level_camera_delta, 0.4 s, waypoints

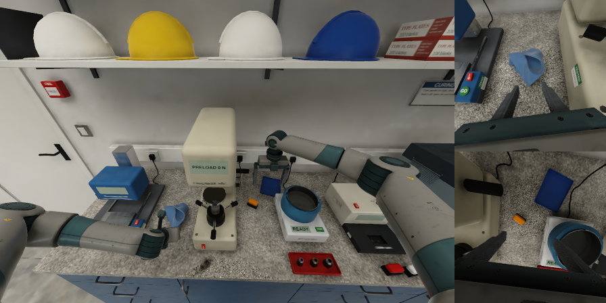R 212 581 556, 0 100 0, 100 0 -3, 128. L -268 724 392, -9 79 61, 99 0 15, 60. Camera 1658, 0 56 83, 100 0 0

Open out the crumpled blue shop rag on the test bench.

R500500500500500500500 L493542519500500501506
